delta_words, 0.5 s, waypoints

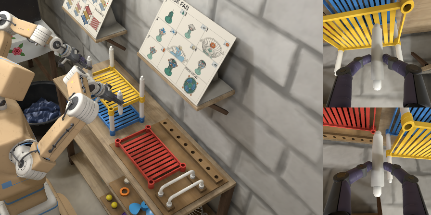R -143 1232 1371, 51 75 43, -64 0 77, 16, tips 0 -16 145, 0 17 146. L -314 1228 1620, 59 75 31, -46 0 89, 16, tips 0 17 145, 0 -16 146. Base. Camera 1528, 3 68 73, 100 -4 0

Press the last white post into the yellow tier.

R right 1 tipaway 0 close 14t500529483i500456470 L right 0 tipaway 0 close 15t500471484i500542473 B483554500
